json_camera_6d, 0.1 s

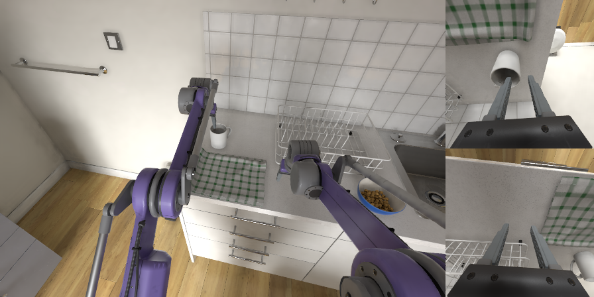R 239 117 806, 8 45 89, -97 -15 16, 48. L -59 -104 950, 6 43 90, -99 -12 12, 36. Camera 707, 0 -72 -69
{"right": {"position": [0.239, 0.117, 0.806], "rotation": [-0.210, 0.880, -0.425, -0.975, -0.155, 0.161], "gripper": 0.048}, "left": {"position": [-0.059, -0.104, 0.950], "rotation": [-0.156, 0.894, -0.419, -0.986, -0.115, 0.121], "gripper": 0.036}}

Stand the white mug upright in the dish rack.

{"right": {"position": [0.250, 0.122, 0.796], "rotation": [-0.207, 0.889, -0.409, -0.975, -0.151, 0.165], "gripper": 0.048}, "left": {"position": [-0.058, -0.101, 0.954], "rotation": [-0.156, 0.894, -0.419, -0.986, -0.115, 0.120], "gripper": 0.036}}
